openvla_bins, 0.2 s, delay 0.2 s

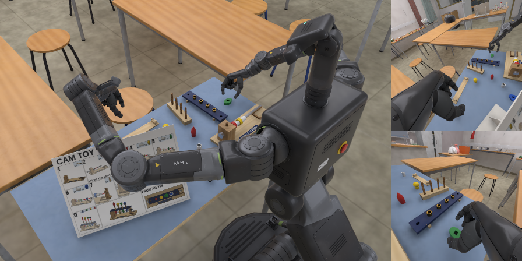R 162 -175 1678, -27 92 29, -90 -35 27, 29, tips 15 16 124, 15 77 125, 6 44 74, -10 40 66, -22 39 60. L -263 -74 1230, 34 65 68, 3 71 -70, 23, tips 15 -21 124, 15 -73 125, 6 -43 74, -10 -40 66, -22 -39 60. Base. Camera 1878, 0 -70 -72

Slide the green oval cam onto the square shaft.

128 128 128 128 128 128 78 128 128 128 128 128 128 128 128 128 128 128 128 128 128 128 128 128 128 128 128 128 61 128 128 128 128 128 128 128 128 128 128 128 128 128 128 128 128 128 128
